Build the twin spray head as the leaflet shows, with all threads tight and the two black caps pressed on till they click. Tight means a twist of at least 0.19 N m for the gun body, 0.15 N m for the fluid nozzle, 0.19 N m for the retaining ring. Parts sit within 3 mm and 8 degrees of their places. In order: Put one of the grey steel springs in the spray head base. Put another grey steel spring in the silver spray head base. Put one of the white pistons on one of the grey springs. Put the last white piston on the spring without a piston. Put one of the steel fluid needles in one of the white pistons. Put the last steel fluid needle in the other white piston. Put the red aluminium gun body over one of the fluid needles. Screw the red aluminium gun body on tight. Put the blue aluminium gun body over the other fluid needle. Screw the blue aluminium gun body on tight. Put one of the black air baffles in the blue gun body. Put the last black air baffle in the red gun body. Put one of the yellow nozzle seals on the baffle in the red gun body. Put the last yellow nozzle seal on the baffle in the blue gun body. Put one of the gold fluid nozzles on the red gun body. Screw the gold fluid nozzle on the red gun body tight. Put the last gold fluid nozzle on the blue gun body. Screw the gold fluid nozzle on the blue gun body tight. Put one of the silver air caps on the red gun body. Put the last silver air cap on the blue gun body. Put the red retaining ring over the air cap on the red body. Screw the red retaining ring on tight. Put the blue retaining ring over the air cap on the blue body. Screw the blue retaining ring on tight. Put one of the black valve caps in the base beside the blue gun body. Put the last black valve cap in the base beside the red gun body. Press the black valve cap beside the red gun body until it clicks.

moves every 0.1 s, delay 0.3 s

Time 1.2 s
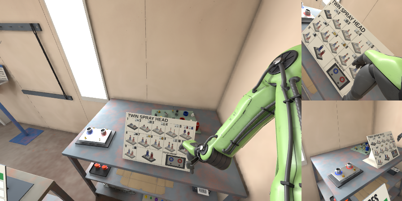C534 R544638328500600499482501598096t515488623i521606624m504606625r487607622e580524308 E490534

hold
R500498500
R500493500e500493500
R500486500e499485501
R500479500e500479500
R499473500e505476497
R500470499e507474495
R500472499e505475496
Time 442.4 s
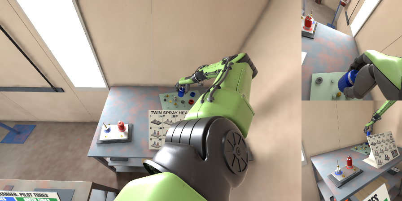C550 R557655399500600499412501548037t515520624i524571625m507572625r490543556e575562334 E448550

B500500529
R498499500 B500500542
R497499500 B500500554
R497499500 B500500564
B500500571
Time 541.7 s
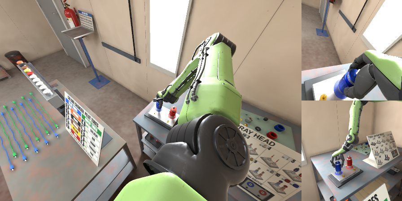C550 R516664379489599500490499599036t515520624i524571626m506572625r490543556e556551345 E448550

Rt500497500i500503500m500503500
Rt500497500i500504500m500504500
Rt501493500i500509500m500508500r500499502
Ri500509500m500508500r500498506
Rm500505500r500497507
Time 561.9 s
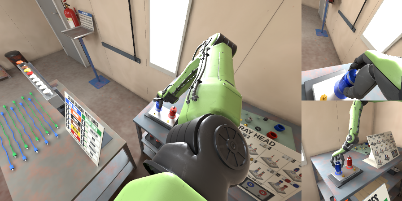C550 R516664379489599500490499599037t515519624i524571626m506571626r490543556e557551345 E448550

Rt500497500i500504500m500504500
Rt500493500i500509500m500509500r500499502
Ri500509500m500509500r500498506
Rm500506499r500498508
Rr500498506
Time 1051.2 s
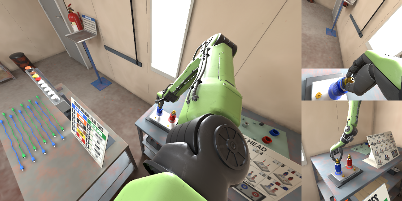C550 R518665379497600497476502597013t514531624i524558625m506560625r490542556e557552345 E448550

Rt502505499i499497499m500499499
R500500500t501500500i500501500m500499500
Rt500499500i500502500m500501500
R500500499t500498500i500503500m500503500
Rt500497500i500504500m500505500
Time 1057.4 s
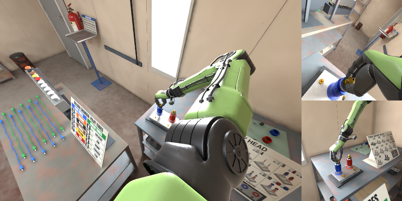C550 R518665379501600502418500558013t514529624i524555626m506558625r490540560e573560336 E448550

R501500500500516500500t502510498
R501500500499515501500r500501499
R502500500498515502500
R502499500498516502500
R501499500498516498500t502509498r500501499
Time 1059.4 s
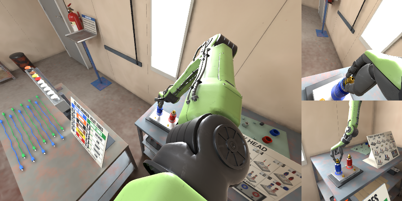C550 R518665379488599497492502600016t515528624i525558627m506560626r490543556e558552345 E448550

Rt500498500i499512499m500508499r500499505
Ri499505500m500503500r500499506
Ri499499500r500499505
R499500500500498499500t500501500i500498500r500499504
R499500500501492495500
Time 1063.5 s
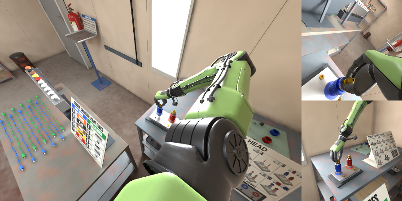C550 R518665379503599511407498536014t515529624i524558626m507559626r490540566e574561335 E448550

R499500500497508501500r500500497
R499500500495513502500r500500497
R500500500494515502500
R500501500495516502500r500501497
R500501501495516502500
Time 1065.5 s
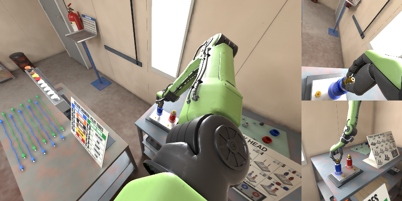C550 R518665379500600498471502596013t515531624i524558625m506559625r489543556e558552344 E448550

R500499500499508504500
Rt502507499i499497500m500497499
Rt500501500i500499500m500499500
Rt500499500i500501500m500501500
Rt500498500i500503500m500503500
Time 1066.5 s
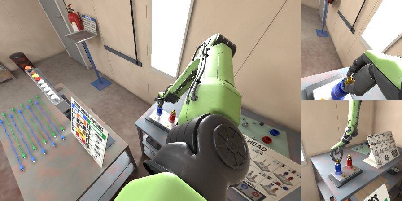C550 R518665379488599497491502600020t514527625i524562626m506563626r489543556e557552345 E448550

Rr501499505
Ri500501500
Rr500500502
R500500500500498499500
R499500499501492496500
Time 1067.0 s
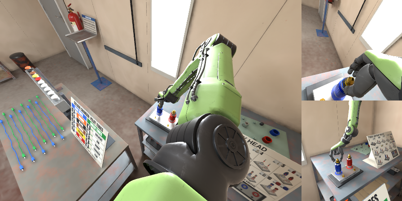C550 R518665379488599497491502600032t515523625i524570626m506571626r490540564e557552345 E448550

R498500499502487492500
R498500499502485491500
R498500500501484492500
R499500500500484495500
R501500500499485499500
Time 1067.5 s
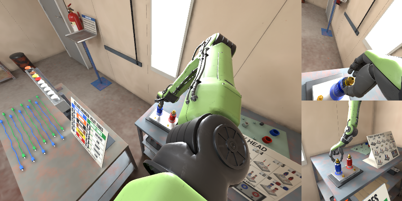C550 R518665379496600497479502598033t515523625i524570626m506571626r490540566e557551345 E448550

R502499499500485504500
R501500499501484505500
R500501499502484502500
R499501500502485499500
R497501500501485498500
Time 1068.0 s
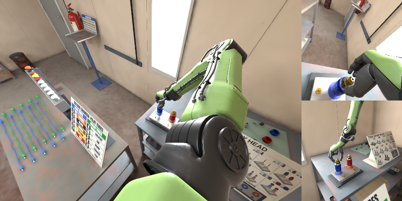C550 R518665379499600497453502588033t515523625i524570626m506571626r490540566e565554341 E448550

R498500500501485499500
R500500500500484500500
R501500500500485500500
R501499499502485500500
R499499499504485499500
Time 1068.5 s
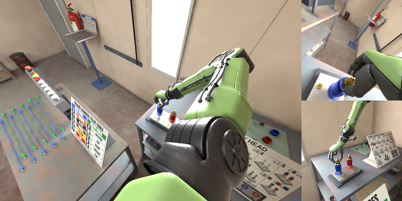C550 R518666379501600500430501572033t515523625i524570626m506571626r490540566e572559336 E448550

R499499499505485499500
R499500499505484498500
R500500498505484498500
R500500498505487498500
R500500499503493499500
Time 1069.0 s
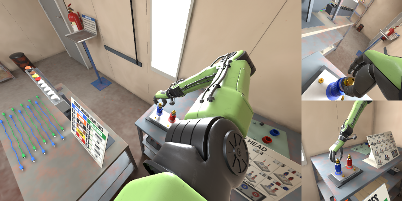C550 R518665379501600506413499550033t515523625i524570626m506571626r490540566e574561335 E448550

hold
hold
Rt500504500i500497500m500497500
Rt500506500i500494500m500494500
Rt500506500
Rt500506500i500494500m500494500
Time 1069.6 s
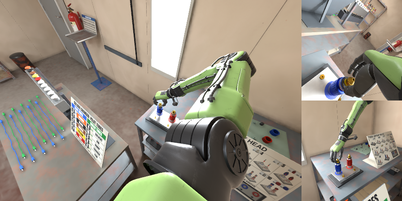C550 R518665378502599511407498536033t515523625i524570626m506571626r490540566e574561335 E448550

Rt500505500i500494500m500494500
Rt500500499i500494500m500494500
Rt500499499i500494499m500494499
Ri500494499m500499499
R499500500t500502500i499499500m500498499
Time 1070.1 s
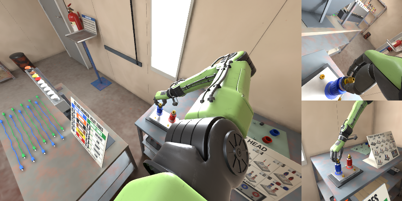C550 R518665378502599511407498536018t515529625i524562626m506562626r490540566e574561335 E448550

Rt500507499i499499500m500497499
Rt501510498i499498499m500496499r500500497
R500500500498505501500
R500500501496511501500i499496499m500495498r500500497
R500500501494515502500r500500497
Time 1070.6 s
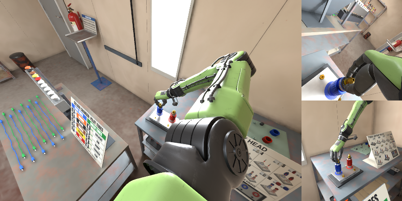C550 R518665378502599511407498536015t515529625i524558626m506559625r490540566e574561335 E448550

R500500501494516502500
R500501501495516502500r500500497
R500501501496515501500
R500501500497515500500
R500500500499515499500t501510497i499496498r500501498
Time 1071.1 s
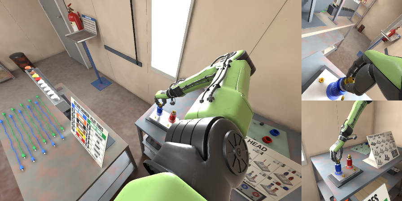C550 R518665379501600504415499553013t515530624i524557626m506559625r490540561e573560336 E448550

R500500500500516500500t501511497i499495498m500495498
R501500500500516501500
R501500500499515502500t501508498i500497499m500496499r500501499
R501499500498515503500m499496499
R501499500498515500500r499501500
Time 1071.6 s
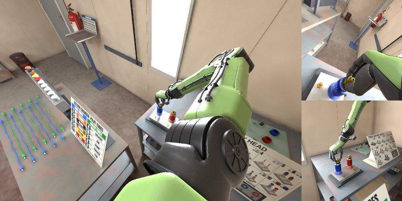C550 R518666379501600499433501574013t515530624i523557625m507559625r490541558e572559337 E448550

R500500500499516495500
R499500500500516495500
R498501499501515498500i498494498m500495498
R500500499500515503500
R502500499499515507500t502509498m500495498
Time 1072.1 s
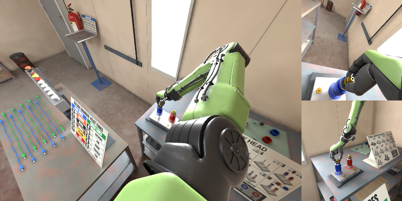C550 R518665379500600497456503590013t515531624i525559626m506559626r490542557e565555341 E448550

R502500499498515509500t502510498m500494498r500501499
R502500499498515509500t502509498m500495498
R501500499499511506500t502510498m500494498
Rt501509498m500495498
Rt500504499i500498499m500498499
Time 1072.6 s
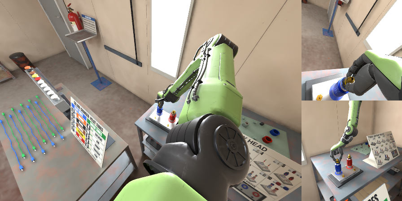C550 R518665379493600497482501598013t515531624i524558625m506559626r489542557e558552344 E448550

Rt500499500i500501500m500501500
Rt500498500i500502500m500502500
Rt500497500i500503500m500503500
Rt500496500i500504500m500504500
Rt500492500i500510500m500511500r500498504
Rt500496500m500509500r500499505
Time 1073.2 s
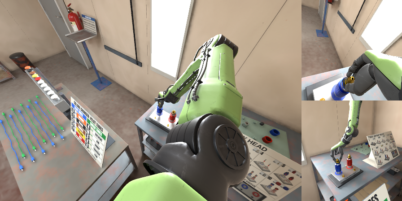C550 R518665379487599497492502600016t515529624i524560626m506561626r489543556e558552344 E448550

Rm500505500r500499505
Rr501499505
Rr501499504
R499500500500495497500r500499503
R498500500501489493500
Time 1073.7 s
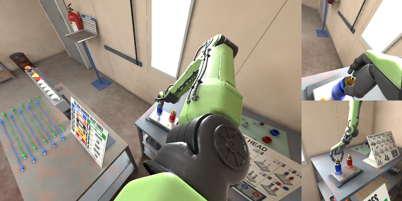C550 R518665379487599497491502600032t515523624i524570626m506571626r489542561e558552344 E448550

R498500500502485491500r500500501
R498499500502484491500
R498499500500485494500
R500499500499485497500
R501499500499485501500
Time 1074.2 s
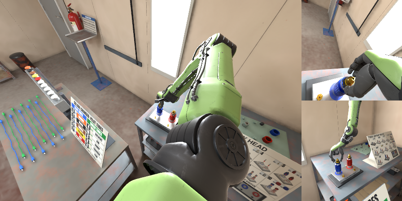C550 R518665379497600498476502597032t515523624i524570626m506571626r490540565e557551345 E448550

R502499500500485505500
R501500499502484504500
R499501499502484500500
R498501499502484498500
R497500500501485498500
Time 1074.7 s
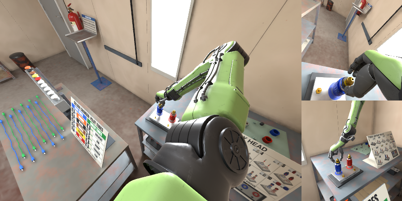C550 R518665379498600497451502587032t515523624i524570626m506571626r490541566e567556340 E448550

R499500500500485499500
R501500500500485500500
R501500499501485501500
R500499499503485500500
R499499499504484499500
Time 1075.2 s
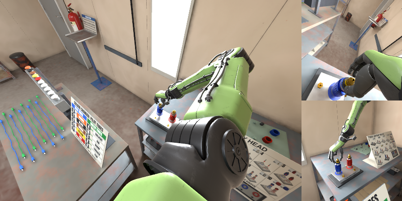C550 R518666379501600499430501572032t515523624i524570626m506571626r490541566e572559337 E448550

R499499499505484498500
R499500498505485498500
R500500498506486498500
R500500499504490498500
hold
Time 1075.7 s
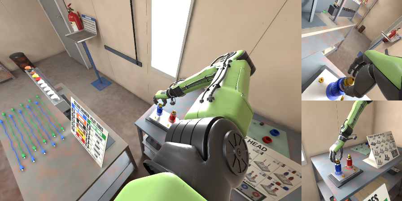C550 R518665379502600506412499547032t515523624i524570626m506571626r490541566e574561336 E448550

R500500500500499500500
hold
hold
Rt500503500i500496500m500496500
Rt500505500i500494500m500494500
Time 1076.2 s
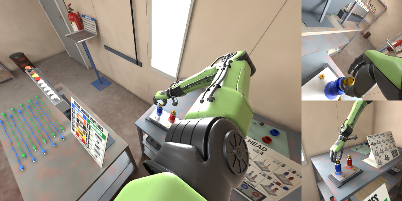C550 R518665378503599511407498536032t515523624i524570626m506571626r490541566e574561335 E448550

Rt500505500i500494500m500494500
Rt500505500i500494500m500494500
Rt500504500i500494500m500494500
Rt500499500i500494500m500494500
Ri500493500m500494500
Ri499493499m500498499
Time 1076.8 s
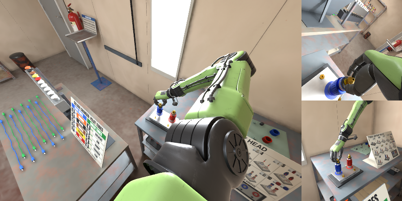C550 R518665379502599511407498536022t515528624i524564626m506565626r490541566e574561335 E448550

Rt501506499i499497499m500497498
Rt501511498i499497498m500496497r500500498
Rt501510498m500496498r500500497
hold
Rt500507498r500500497
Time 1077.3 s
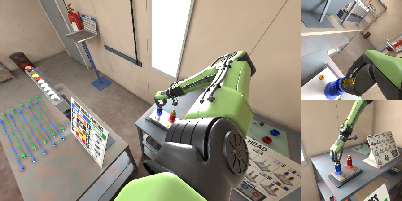C550 R518665378502599511407498536015t515527625i524557626m506559626r490541566e574561335 E448550

R499500500498505501500r500500497
R500500501496511502500
R500500501495514502500r500500497
R500500501494515502500
R500500501495516501500
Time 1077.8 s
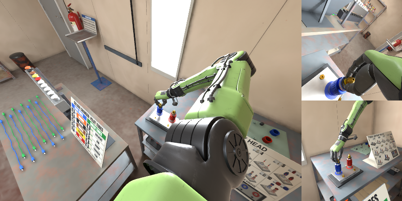C550 R518665378502599510408498539014t515529624i524557625m506559625r490541561e574561335 E448550

R500501501496516501500r500501499
R500500500497515501500
R500500500499515500500
R500500500500516500500t502509498i499496499r500501499
R500500500500516500500
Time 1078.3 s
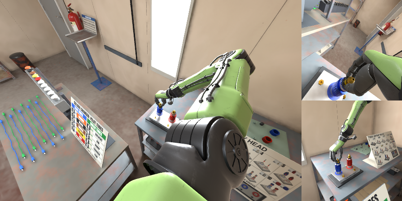C550 R518665379501600501422500562014t514529624i524557625m506559625r490541558e573560336 E448550

R500500500499515502500r500501499
R500499500498515503500
R500498500498515500500t501507499i499497499
R500499500498515495500
R499500500500515496500t501507498
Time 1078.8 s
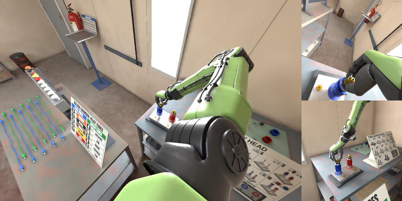C550 R518665379499600499442500581013t515529624i524557625m506559625r490543557e572559337 E448550

R498501499501516499500t500507498i499495498
R500500499501516503500
R502500499499515506500t501509498i499497499
R502500500498515508500t502510498m499494498
R502500500498515508500t502507498m500495498
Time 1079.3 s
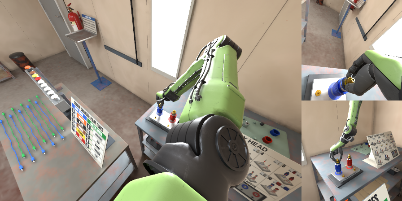C550 R518665379501600498463503593014t515529625i524557625m506559625r490543557e560552344 E448550

R502500499499511506500
Rt501506499i499497499m500496499
Rt500503500i500499500m499498500
Rt499500500i500501500m499500500
Rt500498500i500502500m500502500
